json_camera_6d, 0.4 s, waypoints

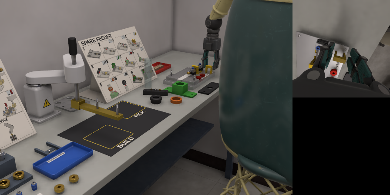R 350 -177 1816, 0 92 38, 83 21 -51, 48. Base. Camera 1449, 0 -92 -38
{"arm": {"position": [0.350, -0.177, 1.816], "rotation": [0.555, -0.322, 0.767, 0.832, 0.211, -0.513], "gripper": 0.048}, "base": [0.000, 0.000, 0.000]}

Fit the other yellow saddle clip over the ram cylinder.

{"arm": {"position": [0.350, -0.177, 1.816], "rotation": [0.561, -0.319, 0.764, 0.828, 0.213, -0.519], "gripper": 0.024}, "base": [0.000, 0.000, 0.000]}
